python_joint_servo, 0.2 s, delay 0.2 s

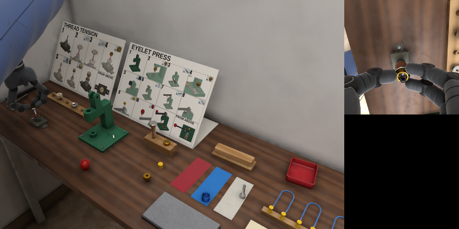R joints 115 -14 -113 104 -59 13 -144, 535 309 82, 7 0 -100, 99 -14 7, 14, tips 0 -20 158, 15 16 160, -15 17 161. Torso joints 633. Base. Camera 103 -750 763, 63 51 -58, 63 -78 0
arm.servo_j([2.004, -0.250, -1.964, 1.811, -1.026, 0.232, -2.519])
arm.gripper.move(0.014)
arm.move_thumb(0.000, -0.020, 0.158)
arm.move_index(0.015, 0.016, 0.160)
arm.move_middle(-0.015, 0.017, 0.161)
torso.move(0.633)
base.move(0.000, 0.000, 0.000)

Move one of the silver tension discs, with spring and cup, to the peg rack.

arm.servo_j([2.015, -0.244, -1.954, 1.815, -1.032, 0.243, -2.518])
arm.gripper.move(0.011)
arm.move_thumb(0.000, -0.019, 0.158)
arm.move_index(0.015, 0.015, 0.160)
arm.move_middle(-0.015, 0.015, 0.159)
